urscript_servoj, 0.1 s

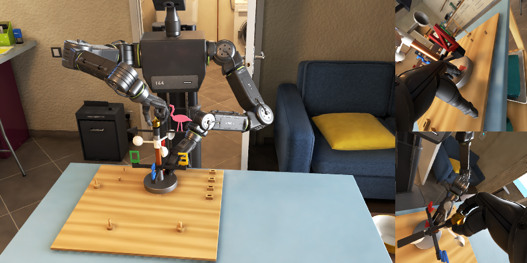R joints 109 26 -106 74 145 -78 -79, 512 -50 263, 0 0 -100, -50 87 0, 25, tips 12 20 105, 20 58 106, 5 58 105, -8 34 49, -18 33 45. L joints 28 30 -51 118 33 -63 7, 450 13 38, 15 -8 -99, -59 79 -15, 81, tips 13 10 103, 18 -89 104, 3 -90 105, -11 -90 102, -24 -88 86. Torso joints 722. Base. Camera 1603 70 797, -88 1 -47, 3 100 -2
servoj([1.8960, 0.4492, -1.8543, 1.2999, 2.5225, -1.3654, -1.3780]) # right
rq_move(175) # right
set_thumb([0.012, 0.020, 0.105]) # right
set_index([0.020, 0.058, 0.106]) # right
set_middle([0.005, 0.058, 0.105]) # right
set_ring([-0.008, 0.034, 0.049]) # right
set_little([-0.018, 0.033, 0.045]) # right
servoj([0.4957, 0.5309, -0.8862, 2.0546, 0.5810, -1.1054, 0.1218]) # left
rq_move(0) # left
set_thumb([0.013, 0.010, 0.103]) # left
set_index([0.018, -0.089, 0.104]) # left
set_middle([0.003, -0.090, 0.105]) # left
set_ring([-0.011, -0.090, 0.102]) # left
set_little([-0.024, -0.088, 0.086]) # left
set_torso([0.722])
set_base([0.000, 0.000, 0.0000])

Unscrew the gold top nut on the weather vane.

servoj([2.0353, 0.5689, -1.9947, 1.5640, 2.4544, -0.9716, -0.9026]) # right
rq_move(165) # right
set_thumb([0.013, 0.019, 0.105]) # right
set_index([0.020, 0.062, 0.106]) # right
set_middle([0.005, 0.061, 0.105]) # right
set_ring([-0.008, 0.034, 0.050]) # right
servoj([0.5016, 0.5250, -0.8904, 2.0366, 0.5898, -1.1212, 0.1228]) # left
set_middle([0.002, -0.082, 0.107]) # left
